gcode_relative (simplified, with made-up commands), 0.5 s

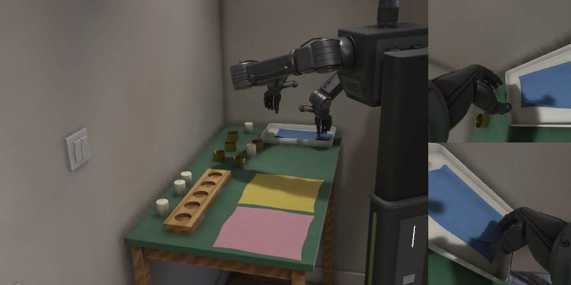R 473 -8 44, 0 1 -100, 78 -62 0, 23, tips 12 21 104, 18 57 105, 4 57 105, -10 57 102, -23 59 92. L 582 152 142, 0 0 -100, -98 22 0, 42, tips 12 -12 104, 18 -67 105, 3 -67 105, -11 -67 102, -23 -69 92. Base. Camera -1275 995 749, 90 -27 -35, -30 -95 -5

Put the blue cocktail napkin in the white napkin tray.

T1 G91 G1 X-2.9 Y-2.0 Z-16.5 A2.7 B4.0 C0.1 S22.9
T2 G91 G1 X0.0 Y0.0 Z0.0 A0.0 B0.0 C0.0 S42.2
